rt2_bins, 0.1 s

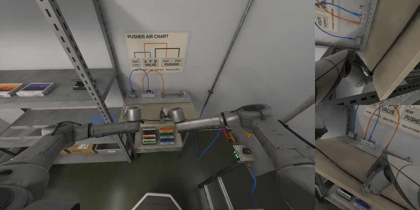R 653 5 20, 3 29 -96, 98 18 9, 12, tips 15 30 134, 16 71 135, 7 47 80, -11 43 71. L 643 283 38, -1 63 -77, -100 -3 -2, 0, tips 17 -39 134, 17 -62 136, 7 -48 67, -11 -47 60. Base. Head 3 44. Camera 139 5 669, 71 4 -70, 5 -100 0

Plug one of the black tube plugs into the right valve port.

0 128 128 128 128 128 128 224 128 128 128 128 128 128 128 128 128 128 128 128 128 123 139 129 124 128 254 128 128 128 128 128 128 128 128 128 128 128 128 128 128 128 128 128
